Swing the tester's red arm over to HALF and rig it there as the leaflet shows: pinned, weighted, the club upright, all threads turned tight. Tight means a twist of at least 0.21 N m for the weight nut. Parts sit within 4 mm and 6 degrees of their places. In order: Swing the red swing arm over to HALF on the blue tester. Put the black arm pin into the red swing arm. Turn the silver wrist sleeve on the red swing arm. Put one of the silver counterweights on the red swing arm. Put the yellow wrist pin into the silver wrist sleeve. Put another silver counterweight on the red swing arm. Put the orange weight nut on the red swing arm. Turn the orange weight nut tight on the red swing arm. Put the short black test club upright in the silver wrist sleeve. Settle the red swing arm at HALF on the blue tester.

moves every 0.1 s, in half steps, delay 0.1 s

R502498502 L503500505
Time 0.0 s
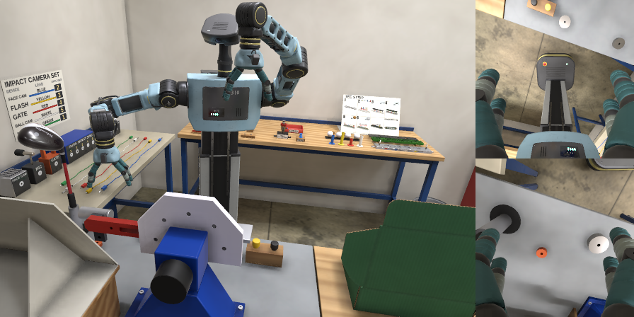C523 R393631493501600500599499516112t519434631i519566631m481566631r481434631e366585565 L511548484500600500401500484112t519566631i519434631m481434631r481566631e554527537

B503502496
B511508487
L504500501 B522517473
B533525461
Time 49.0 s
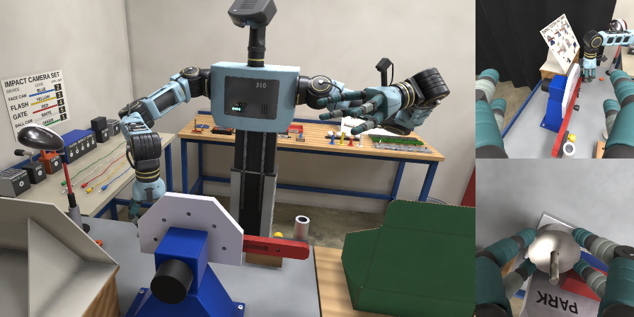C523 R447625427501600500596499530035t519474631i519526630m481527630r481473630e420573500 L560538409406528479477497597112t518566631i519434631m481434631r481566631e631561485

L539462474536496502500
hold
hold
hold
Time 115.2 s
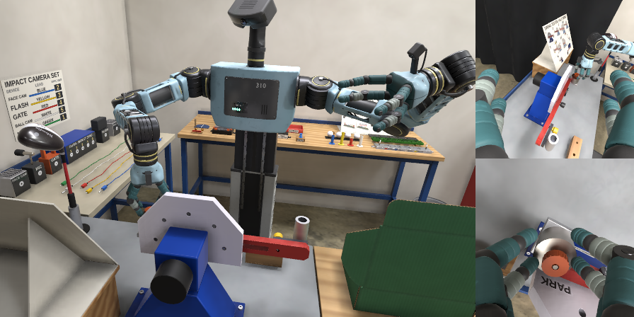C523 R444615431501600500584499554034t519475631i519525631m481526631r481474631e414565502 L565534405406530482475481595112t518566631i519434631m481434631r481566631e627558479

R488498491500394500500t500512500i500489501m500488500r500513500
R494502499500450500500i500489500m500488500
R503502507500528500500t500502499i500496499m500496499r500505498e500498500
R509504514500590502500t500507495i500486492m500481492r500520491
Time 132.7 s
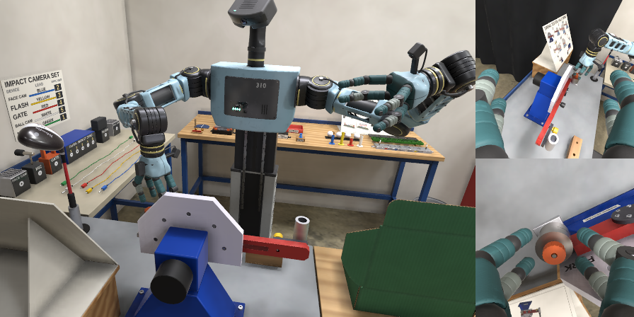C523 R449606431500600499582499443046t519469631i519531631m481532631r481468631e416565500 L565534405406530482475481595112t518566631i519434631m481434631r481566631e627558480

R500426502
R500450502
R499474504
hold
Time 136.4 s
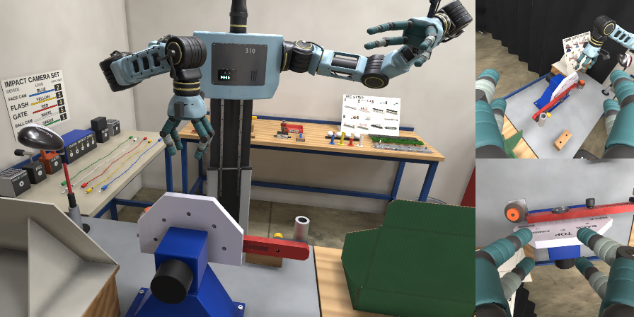C523 R477569422500600499598500479046t519469631i519531631m481532631r481468631e422532469 L594507442421530447441481578112t518566631i519434631m481434631r481566631e621531538

B495481543
B496487529
B498494514
hold
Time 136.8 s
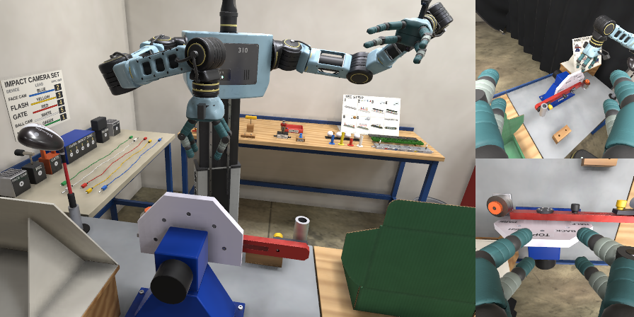C523 R485569421500600499600500490046t519469631i519531631m481532631r481468631e425532463 L599506455427530438432481571112t518566631i519434631m481434631r481566631e617531550

hold
hold
hold
hold
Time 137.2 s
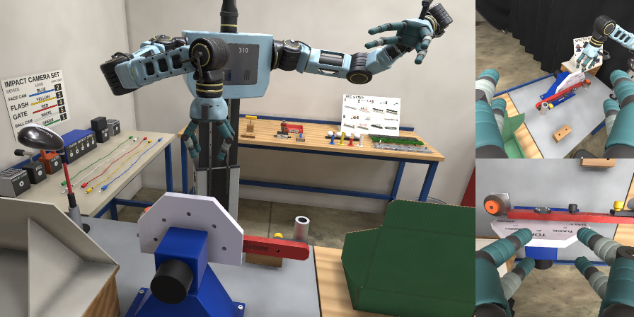C523 R486569421500600499600500490046t519469631i519531631m481532631r481468631e425532463 L600507454427530438432481571112t518566631i519434631m481434631r481566631e617531550

hold
Re508508500
Re512518501
Rt500495500i500505500m500504500r500496500e514528503
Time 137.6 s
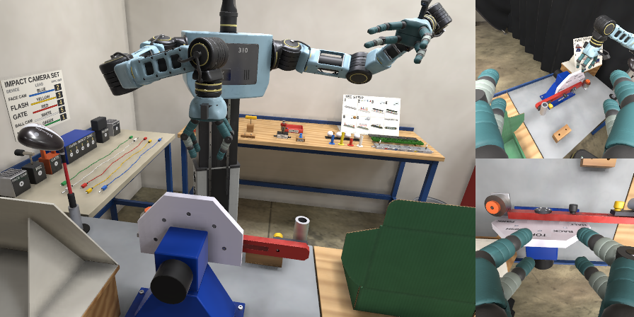C523 R486568421500600499600500490046t519469631i519531631m481532631r481468631e425533463 L600507455427530438432481571112t518566631i519434631m481434631r481566631e617531550

R496496501502504492500t500493500i500507500m500507500r500494500e505536507
R488492499503510480500m500506500r500494500
R478484499505520462500
R469480499506528446500
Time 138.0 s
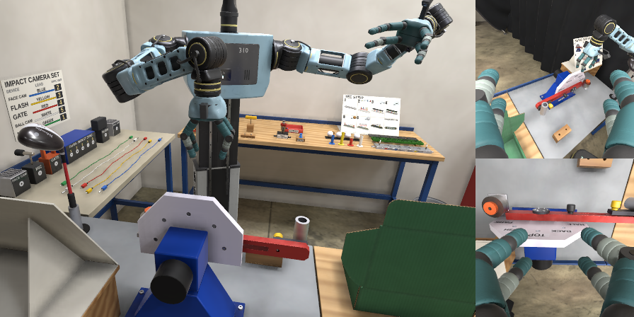C523 R486568421507600500599493487058t519463631i519537631m481537631r481464631e423539465 L600507455427530438432481571112t518566631i519434631m481434631r481566631e617531550

R464476498509534434500
R462476497510538430500
R463478500512542429500
R463480502515544427500
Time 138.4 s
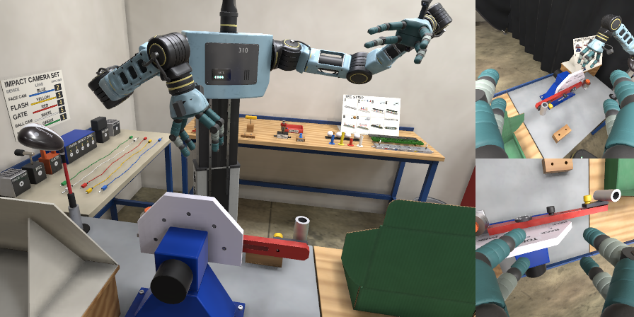C523 R481564420541591500586461468059t519462631i519538631m481538631r481462631e408545472 L600507455427530438432481571112t518566631i519434631m481434631r481566631e617531550

R464484504515546427500
R462488506516548428500
R461496510518550430500
R460504513520552431500
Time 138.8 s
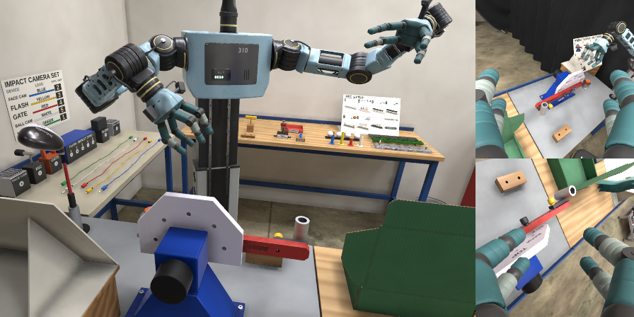C523 R477562420573568491553436445059t519462631i519538631m481538631r481462631e393552486 L600507455427530439432481571112t518566631i519434631m481434631r481566631e617531550

R461514518522554431500
R461522520522556431500
R458532523525558434500
R453542526527562436500
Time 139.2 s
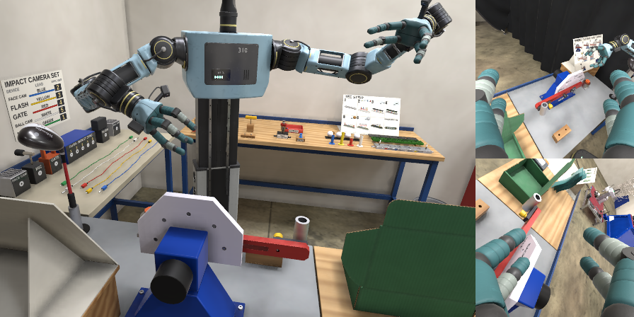C523 R471563423588538472507431428059t519462631i519538631m481538631r481462631e383557505 L600506455427530439432481571112t518566631i519434631m481434631r481566631e617531550

R446552529528564441500
R440558531527568443500
R435564534529570447500e526550647
R430568537528572451500e533536643
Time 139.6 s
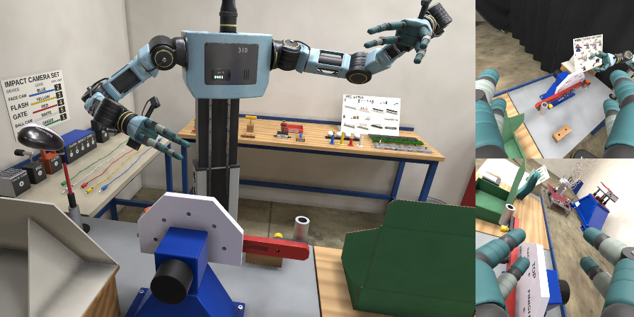C523 R463571427582515445459449425059t519462631i519538631m481538631r481462631e384567529 L600507455427530439432481571112t518566631i519434631m481434631r481566631e617531550

R425568540527572455500e533518635
R418566543525574461500
R414564544525576465500
R414564544523576470500
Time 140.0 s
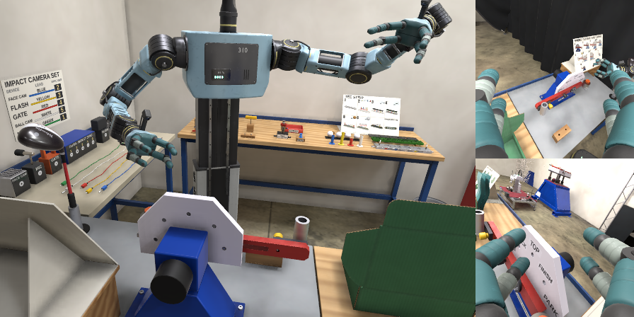C523 R450581432556508418421474444059t519462631i519538631m481538631r481462631e388567549 L600507455427530438432481571112t518566631i519434631m481434631r481566631e617531549

R412562544520578476500e517484570
R410560545517578481500e536500566
R407558547514580485500
R407556547511580488500
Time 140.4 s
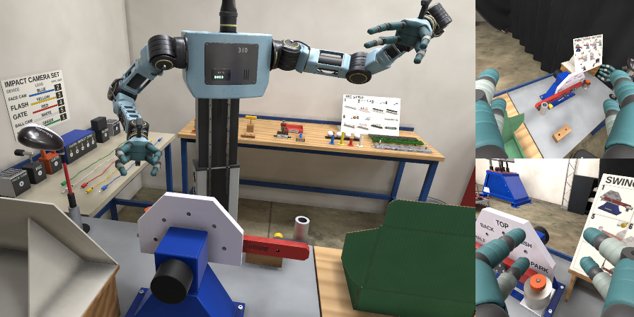C523 R435591438518513402402491481059t519462631i519538631m481538631r481462631e393566560 L600507455427530438432481571112t518566631i519434631m481434631r481566631e617531549

R409554547508580492500
R413554548506580493500
R416556546503580497500
R418562547500580498500
